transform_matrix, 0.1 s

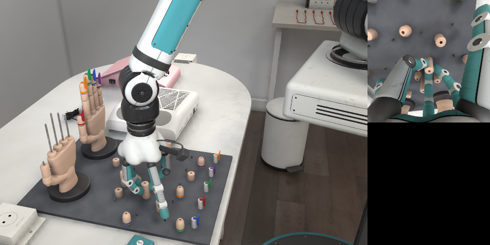R 409 372 45, 0 0 -100, 78 62 0, 11, tips 0 -12 145, 105 -34 136, 9 12 146, -9 11 146, -105 -34 136. Camera -13 907 598, 44 -74 -50, -86 -51 -1
matrix: -0.620 0.784 0.001 0.409 0.784 0.620 -0.001 0.372 -0.002 0.000 -1.000 0.045; gripper: 0.011; thumb: 0.000 -0.012 0.145; index: 0.105 -0.034 0.136; middle: 0.009 0.012 0.146; ring: -0.009 0.011 0.146; little: -0.105 -0.034 0.136

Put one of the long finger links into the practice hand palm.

matrix: -0.620 0.784 0.001 0.409 0.784 0.620 -0.002 0.373 -0.002 0.000 -1.000 0.049; gripper: 0.010; thumb: 0.000 0.015 0.125; index: 0.099 -0.032 0.140; middle: -0.008 -0.011 0.127; ring: 0.007 -0.010 0.128; little: -0.099 -0.032 0.140
